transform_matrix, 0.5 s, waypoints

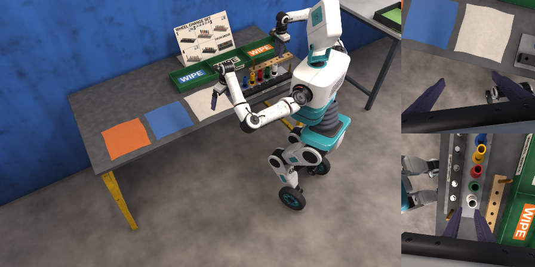R 392 -174 994, -1 0 -100, 93 -38 -1, 33. L 414 410 1018, 21 0 -98, 0 -100 0, 128. Base. Camera -424 1416 2264, 47 -46 -76, -76 -64 -8
right matrix: 0.376 0.927 -0.007 0.392 0.927 -0.376 -0.003 -0.174 -0.006 -0.005 -1.000 0.994; gripper: 0.033
left matrix: 0.978 0.002 0.207 0.414 0.002 -1.000 0.000 0.410 0.207 0.000 -0.978 1.018; gripper: 0.128
base: 0.000 0.000 0.000

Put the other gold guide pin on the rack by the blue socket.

right matrix: 0.376 0.927 0.000 0.536 0.927 -0.376 -0.002 -0.128 -0.002 0.001 -1.000 0.979
left matrix: 0.978 0.001 0.207 0.414 0.002 -1.000 -0.001 0.410 0.207 0.001 -0.978 1.019
